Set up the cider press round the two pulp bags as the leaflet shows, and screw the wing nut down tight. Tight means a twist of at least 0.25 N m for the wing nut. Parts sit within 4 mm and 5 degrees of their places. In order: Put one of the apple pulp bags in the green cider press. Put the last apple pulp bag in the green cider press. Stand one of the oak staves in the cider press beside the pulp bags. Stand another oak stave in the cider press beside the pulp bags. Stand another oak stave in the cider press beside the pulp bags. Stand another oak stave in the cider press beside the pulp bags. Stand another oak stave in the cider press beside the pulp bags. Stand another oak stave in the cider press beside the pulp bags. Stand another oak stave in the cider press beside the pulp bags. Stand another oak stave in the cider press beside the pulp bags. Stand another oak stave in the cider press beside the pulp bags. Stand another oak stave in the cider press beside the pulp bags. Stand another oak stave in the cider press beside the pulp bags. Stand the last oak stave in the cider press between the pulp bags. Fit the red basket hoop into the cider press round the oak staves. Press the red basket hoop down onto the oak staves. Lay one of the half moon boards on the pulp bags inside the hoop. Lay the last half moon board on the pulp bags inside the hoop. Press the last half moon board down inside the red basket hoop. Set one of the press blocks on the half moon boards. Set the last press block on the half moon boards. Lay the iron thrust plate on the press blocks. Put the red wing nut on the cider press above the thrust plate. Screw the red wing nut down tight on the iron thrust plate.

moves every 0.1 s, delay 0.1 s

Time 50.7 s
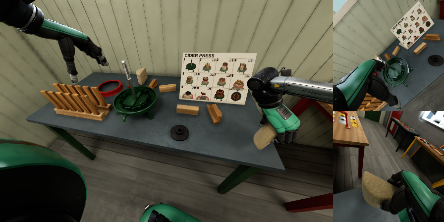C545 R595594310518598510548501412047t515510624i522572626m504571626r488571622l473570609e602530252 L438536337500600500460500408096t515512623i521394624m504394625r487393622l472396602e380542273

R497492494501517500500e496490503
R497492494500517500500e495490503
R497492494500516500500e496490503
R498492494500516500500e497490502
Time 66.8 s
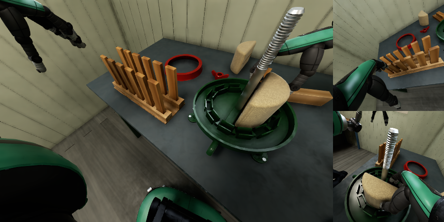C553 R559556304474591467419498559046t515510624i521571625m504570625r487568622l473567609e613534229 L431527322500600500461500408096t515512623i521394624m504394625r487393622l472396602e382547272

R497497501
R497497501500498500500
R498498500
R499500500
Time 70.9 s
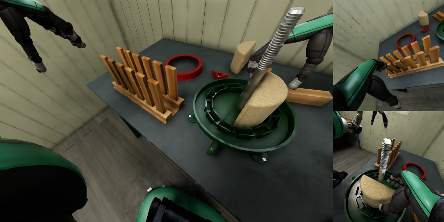C553 R560549306475591467419499558068t515505625i521588626m504588625r487589621l473588609e612532233 L431527322500600500461500408096t515512623i521394624m504394625r487393622l472396602e382547272

R516477506505501496500
R519478504506502494500
R521478502508503493500
R522478501509503493500
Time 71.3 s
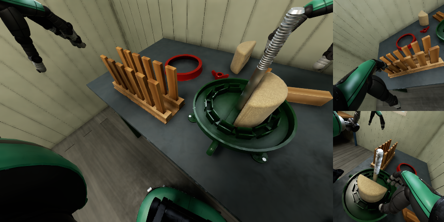C553 R568540309480595474420500560068t515505625i521588626m504588625r487589621l473588609e611527234 L431527322500600500461500408096t515512623i521394624m504394625r487393622l472396602e382547272

R522478500509503493500
R521479500509503492500
R521479501509503492500
R521478501508503493500
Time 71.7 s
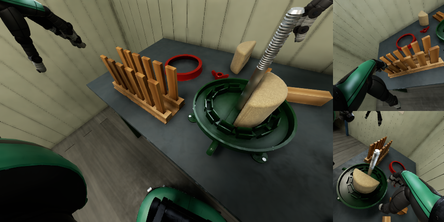C553 R578531310491599488423500564068t515505625i521588626m504588625r487589621l473588609e613522230 L431527322500600500461500408096t515512623i521394624m504394625r487393622l472396602e382547272

R521479502508502493500
R516484501507502494500
R510490500504502496500
R505495500
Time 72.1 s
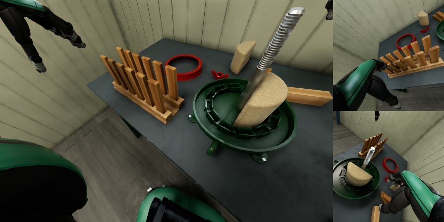C553 R586523311499600499425500566068t515505625i521588626m504588625r487589621l473588609e614518227 L431527322500600500461500408096t515512623i521394624m504394625r487393622l472396602e382547272

hold
hold
R499500499501500500500
hold
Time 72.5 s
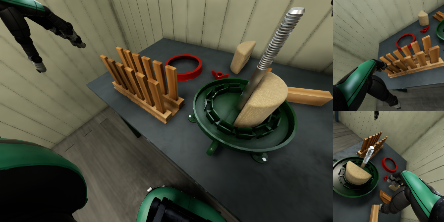C553 R587522311500600500426500567068t515505625i521588626m504588625r487589621l473588609e614517227 L431527322500600500461500408096t515512623i521394624m504394625r487393622l472396602e382547272

hold
R500499500
R499499501500499500500
R496498503502497501500
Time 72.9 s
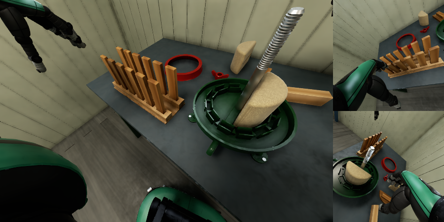C553 R587522311500600501426500567068t515505625i521588626m504588625r487589621l473588609e614518226 L431526322500600500461500408096t515512623i521394624m504394625r487393622l472396602e382547272

R491496505505494502500
R487494507509491504500e500499500
R482492509512489505500
R478489511514487506500e499500501
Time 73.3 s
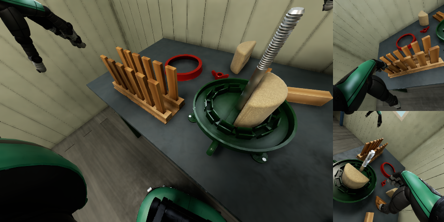C553 R582520314496599510419491558068t515505625i521588626m504588625r487589621l473588609e614518227 L431527322500600500461500408096t515512623i521394624m504394625r487393622l472396602e382547272

R475486513517486508500
R472481515521485509500e499501503
R470478516524485510500e499501503
R469472517527487511500e499502504
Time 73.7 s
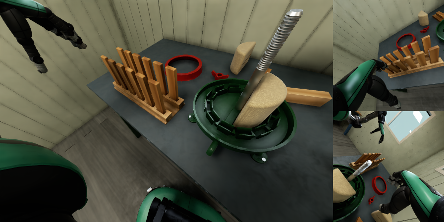C553 R570513321480592535411468533068t515505625i521588626m504588625r487589621l473588609e613518229 L431527322500600500461500408096t515512623i521394624m504394625r487393622l472396602e382547272

R469467517529489512500e498503504
R472464518530491513500e498503505
R475459518532495514500e498503505
R481459520532500515500e498506505
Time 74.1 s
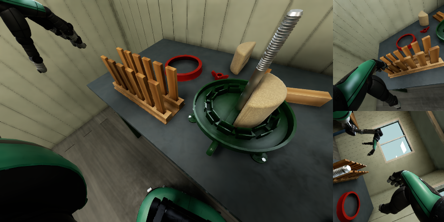C553 R557497330459564565416446500068t515505625i521588626m504588625r487589621l473588609e612518231 L431527322500600500461500408096t515512623i521394624m504394625r487393622l472396602e382546272

R488455521531505515500e498503505
R497459522529510515500e498505506
R505464525525515514500e497507506
R512468526521520512500e497504506
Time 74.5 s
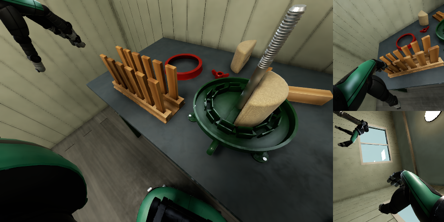C553 R553477341458520588428434480068t515505625i521588626m504588625r487589621l473588609e611520233 L431526321500600500461500408096t515512623i521394624m504394625r487393622l472396602e382547272

R518479527516524509500e497506506
R524490530509527507500e496507507
R527497531502529506500
R527508531494529505500e494502510
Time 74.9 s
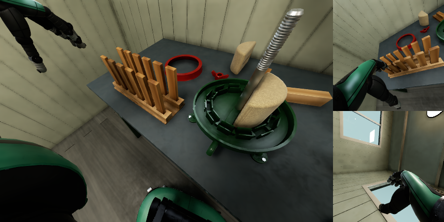C553 R563469354492499600431428493068t515505625i521588626m504588625r487589621l473588609e609522236 L431527322500600500461500408096t515512623i521394624m504394625r487393622l472396602e382547272

R522513528487526505500e491498513
R515519525481522504500e488495515
R506519518477517504500e486491516
R497524511474512504500e485490516
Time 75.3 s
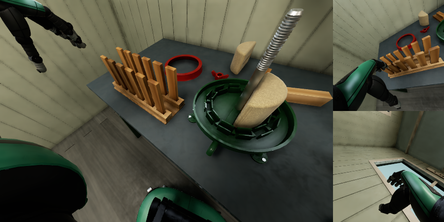C553 R573476365526521594440427533068t515505625i521588626m504588625r487589621l473588609e606520241 L431527322500600500461500408096t515512623i521394624m504394625r487393622l472396602e382547272

R489528505473508502500e484489515
R483528498472504500500e484488513
R481531491471501498500
R485533486472498496500e488492509
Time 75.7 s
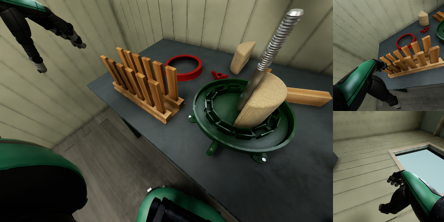C553 R568490366534557575447446565068t515505625i521588626m504588625r487589621l473588609e599516248 L431527322500600500461500408096t515512623i521394624m504394625r487393622l472396602e382547272

R494532482473495494500
R506532479475493493500
R515528480479492493500
R520522483484491494500
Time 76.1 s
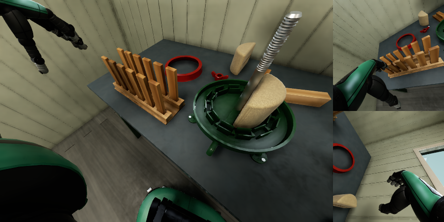C553 R568505357536578551437480575068t515505625i521588626m504588625r487589621l473588609e596514250 L431527322500600500461500408096t515512623i521394624m504394625r487393622l472396602e382548272

R520518486488492495500
R519515489490493496500
R515511491493494498500
R510507493495496499500
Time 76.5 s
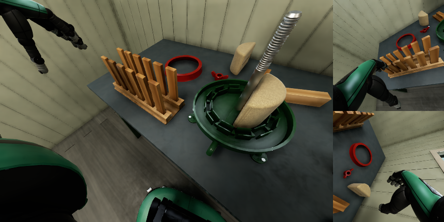C553 R576513351536584541428497569068t515505625i521588626m504588625r487589621l473588609e598515248 L431527322500600500461500408096t515512623i521394624m504394625r487393622l472396602e382547272

R506504495497498499500
R503501498
hold
hold
R500501501t500499500i500501500m500502500r500501500l500501500
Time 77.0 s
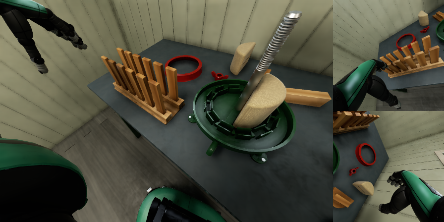C553 R578515349536585539426500567068t515505625i521588626m504588625r487589621l473588609e599516248 L431527322500600500461500408096t515512623i521394624m504394625r487393622l472396602e382547272

R500508505t500493500i500507500m500507500r500506500l500506498
R499516511t500491500i500509500m500509500r500508500l500508497
R499524517l500507497
R499528520
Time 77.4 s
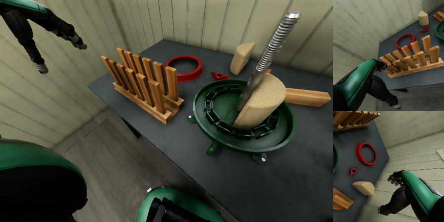C553 R578520353536585539426500567083t515498625i521596626m504595625r487596622l473595607e599517249 L431527322500600500461500408096t515512623i521394624m504394625r487393622l472396602e382547272

R499532522l500501500
R498532522
R498533522l499500500
R497532523l499501500
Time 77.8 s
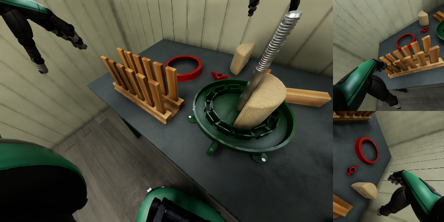C553 R577534363536585539426500567086t515496625i521597626m504597625r487597621l473597606e595523253 L431527322500600500461500408096t515512623i521394624m504394625r487393622l472396602e382547272

R498532522
R498532521
R498532521
R498531520
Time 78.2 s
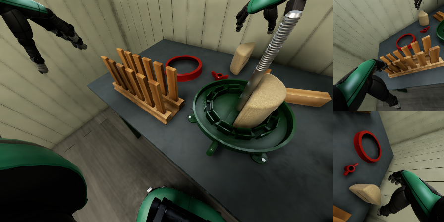C553 R577549372536585539426500567086t515496625i521597626m504597625r487597621l472598606e588528259 L431527322500600500461500408096t515512623i521394624m504394625r487393622l472396602e382547272

R498524516
R499515511
R500506505
hold
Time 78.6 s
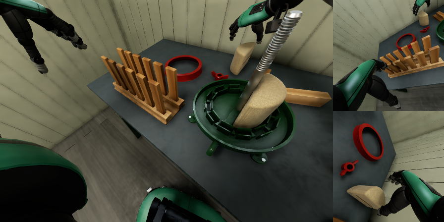C553 R576558379536585539426500567086t515496625i521597626m504597625r487597621l472598606e580530263 L431527322500600500461500408096t515512623i521394624m504394625r487393622l472396602e382547272

hold
R500499500
hold
R500502500
R501507500
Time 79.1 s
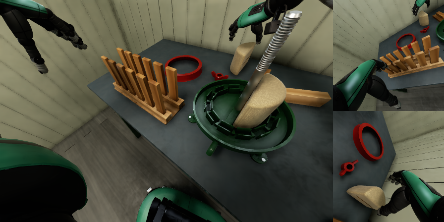C553 R576558379536585539426500567086t515496625i521597626m504597625r487597621l472598606e580530264 L431527322500600500461500408096t515512623i521394624m504394625r487393622l472396602e382547272

R502514501
R502518501
R502521501
R502520501
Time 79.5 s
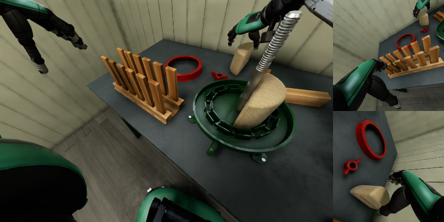C553 R577565379536585539426500567086t515496625i521597626m504597625r487597621l472598606e580533263 L431527322500600500461500408096t515512623i521394624m504394625r487393622l472396602e382547272

R501521501
R502521502e499507501
R502519502
R502513502
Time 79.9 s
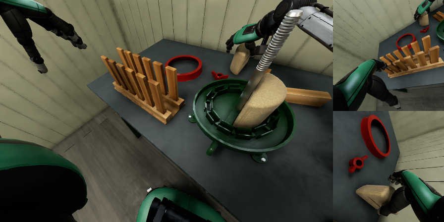C553 R578574380536585539426500567086t515496625i521597626m504597625r487597621l472598606e579536263 L431527322500600500461500408096t515512623i521394624m504394625r487393622l472396602e382547272

R500506501
hold
hold
R500500500
R500500500
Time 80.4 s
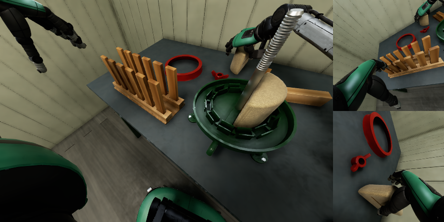C553 R578576380536585539426500567086t515496625i521597626m504597625r487597621l472598606e578538264 L431527322500600500461500408096t515512623i521394624m504394625r487393622l472396602e382547272

Rt500505500i500495500m500495500r500494500l500497501
Rt500510500i500490500m500489500r500488500l501493503
Rt500511500i500489500m500488500r500488500l501493503
Rt500510500i500489500m500488500r500488500l500490502
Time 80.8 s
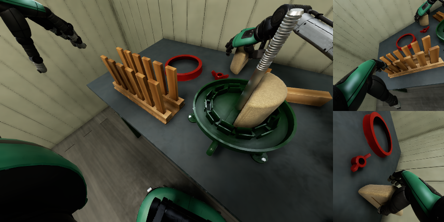C553 R578576380536585539426500567071t515503625i521590626m504589625r487589622l472594608e578538264 L431527322500600500461500408096t515512623i521394624m504394625r487393622l472396602e382547272

Rt500510500i500489500m500488500r500488500l500489501
Rt500497500i500489500m500488500r500488500l500488500
Ri500488500m500488500r500488500l500489500
Ri500487500m500501500r500501500l500488500
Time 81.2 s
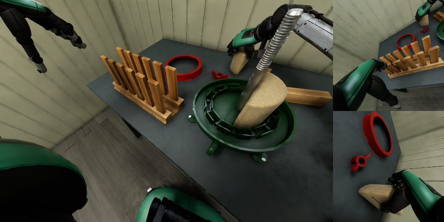C553 R578576380536585539426500567055t515507625i521577626m504577626r487578622l473581609e578538264 L431527322500600500461500408096t515512623i521394624m504394625r487393622l472396602e382547272

Rt500511500i500497499m501500499r501499499l500495500
Rt501529497i499494497m501497498r501497499l500499500
Rt503544492i499486495m501489497r501495499l500499500
Rt503544490i499481494m500488496r500494499
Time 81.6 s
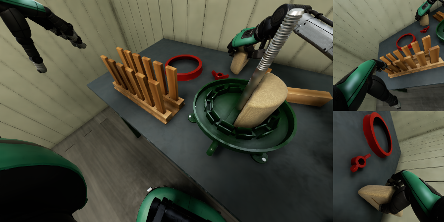C553 R578576380536585539426500567052t515506625i521571625m504575625r488576622l472574609e578538264 L431527322500600500461500408096t515512623i521394624m504394625r487393622l472396602e382547272

Rt503545489i499478494m500484496
R500498500t503545488l501497500
R500495499r501493499
R500491499
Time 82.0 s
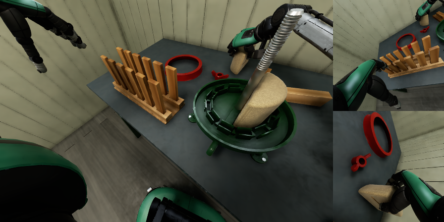C553 R578576380536585539425500567050t515508625i521571625m504575626r487576622l472575609e578538264 L431527322500600500461500408096t515512623i521394624m504394625r487393622l472396602e382547272

R500487498
R499484498t499544488i499476492r501493499
R499484497
R498485497t496544488l501498500
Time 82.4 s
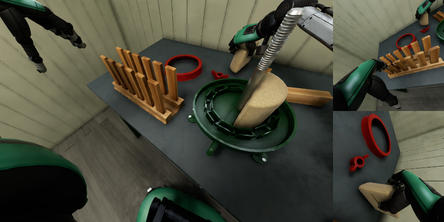C553 R578573380535585539426500567049t520509625i521572625m504574626r488574622l473573609e579536263 L431527322500600500461500408096t515512623i521394624m504394625r487393622l472396602e382547272

R499489498
R499492499
hold
Rt495544488i500477493r500493498
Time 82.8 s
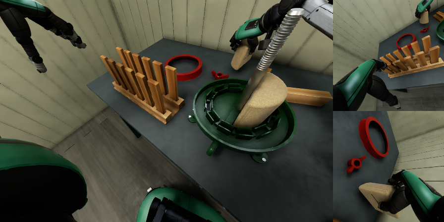C553 R578569379535585539426500567049t519509625i520572625m503574626r488574622l473572610e580535263 L431527322500600500461500408096t515512623i521394624m504394625r487393622l472396602e382547272

hold
Rt494544488m501485495
hold
hold
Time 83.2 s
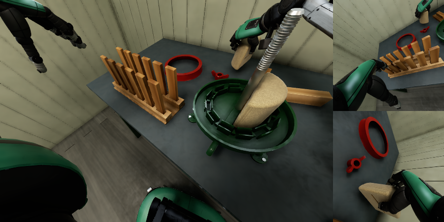C553 R578569379535585539426500567049t519509625i521572625m503574626r487574622l473572610e580535263 L431527322500600500461500408096t515512623i521394624m504394625r487393622l472396602e382547272

R494489496501499499500t494544488
R489481492501498498500
R485474489500498497500
R483472487500497497500t494545488
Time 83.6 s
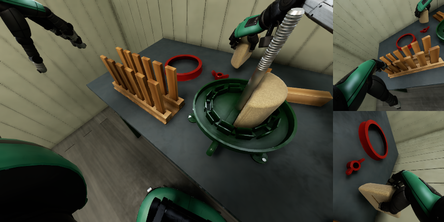C553 R575565378536584540425500566049t517509625i521571625m504574626r487574622l473573610e582535262 L431527322500600500461500408096t515512623i521394624m504394625r487393622l472396602e382547272

R481470486501496498500
R481469487500497498500
R482467487500497497500e505485498
R482469487500496497500t494545488r501493498l501498499
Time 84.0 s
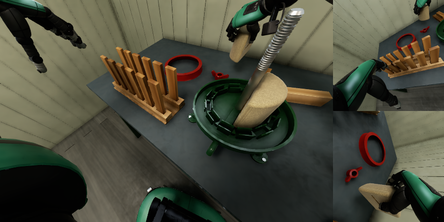C553 R568554373537583542422503562049t516508625i521571625m504574626r487575622l473573610e586531260 L431527322500600500461500408096t515512623i521394624m504394625r487393622l472396602e382547272

R487476490500497498500
R491483494
R496491496500499499500
hold
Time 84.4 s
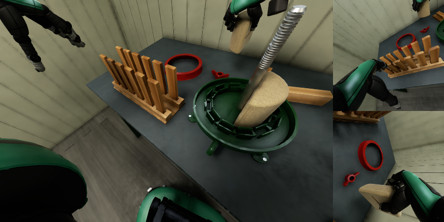C553 R562543369537582543420505559049t515508625i521571625m504574626r487575622l473574609e587526259 L431526321500600500461500408096t515512623i521394624m504394625r487393622l472396602e382546272

hold
hold
R499496499
R499490498501500499500e497498499 L499493498e501496500
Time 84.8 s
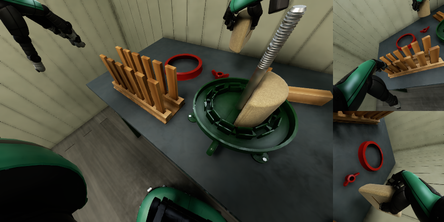C553 R562543368537582544419505559049t515508625i521571625m504574626r487575622l473574609e587526259 L431526321500600500461500408096t515512623i521394624m504394625r487393622l472396602e382546272

R499480497502500499500e492494499 L499485497501500500500e501488500
R499472497e487488498 L499477496e501481498
R499469496e483483499 L499473496e500475497
R499471498e483479498 L499473498e499473496
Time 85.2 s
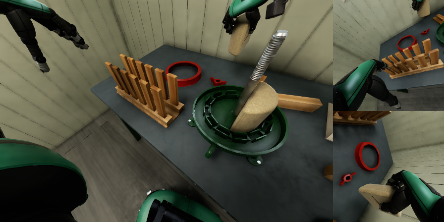C551 R564542371537581545419505559049t515508625i521571625m504574626r487575622l473574609e585531262 L432527324500600501461500408096t515512623i521394624m504394625r487393622l472396602e383549276

R499476499e485478497 L499478499e499477495
R500480500e486479497 L500480500e500480495
R500479500e486478497 L500480500e500479496
R499480499e486478497 L500481500e500480496
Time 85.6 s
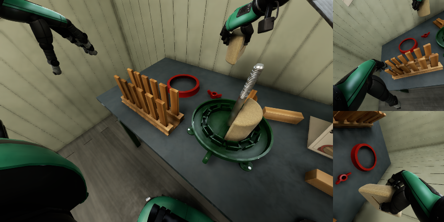C548 R567545376538581544420505560049t515508625i521571625m504574626r487575622l473574609e580534266 L435529330500600500460500408096t515512623i521394624m504394625r487393622l472396602e386551280

R499480499e485478497 L500481500e500480496
R500483500i500479494r501494499l500497500e484478497 L500483500e500482496
R500491500e485482498 L501490501e503489496
R500498500499500500500 L501498501499500500500
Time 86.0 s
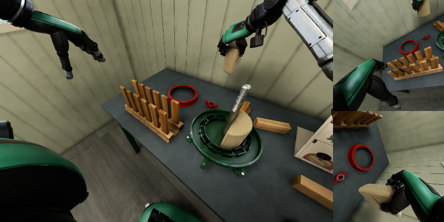C545 R570550381538581544420505560049t515508625i521571625m504574626r488575622l473574609e576537270 L438534336500600500460500408096t515512623i521394624m504394625r487393622l472396602e388553284

R500500500
L500501500500500500500
hold
R499494498
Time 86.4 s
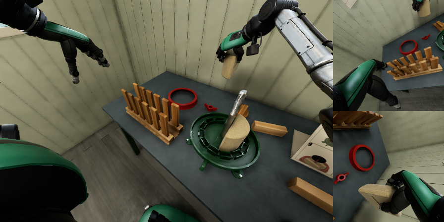C545 R570554382537582543420505560049t515508625i522571625m504574626r488576622l473574609e573536270 L438537337500600499460499408096t515512623i521394624m504394625r487393622l472396602e389555284

R497495495501500499500
R493495489
R488495483
R484496478
